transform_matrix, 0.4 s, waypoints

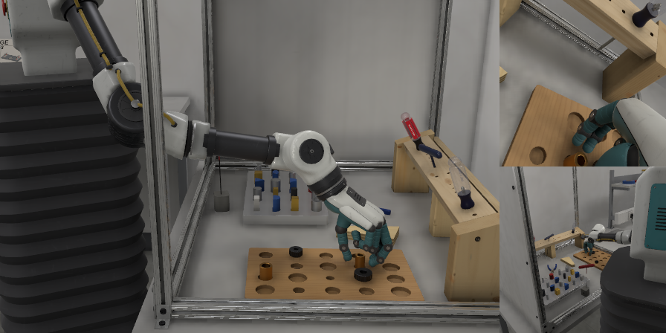R 445 -584 818, 0 0 -100, 78 -63 0, 30, tips 15 24 124, 24 69 125, 7 70 125, -10 40 66, -21 39 59. Base. Camera -103 -1399 1315, 36 88 -32, 93 -38 -1
matrix: 0.629 0.777 -0.003 0.445 0.777 -0.629 -0.001 -0.584 -0.002 -0.002 -1.000 0.818; gripper: 0.030; thumb: 0.015 0.024 0.124; index: 0.024 0.069 0.125; middle: 0.007 0.070 0.125; ring: -0.010 0.040 0.066; little: -0.021 0.039 0.059
base: 0.000 0.000 0.000

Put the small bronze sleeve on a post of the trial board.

matrix: 0.630 0.777 -0.002 0.446 0.777 -0.630 -0.001 -0.584 -0.002 -0.001 -1.000 0.818; gripper: 0.020; thumb: 0.015 0.029 0.124; index: 0.024 0.064 0.125; middle: 0.007 0.065 0.125
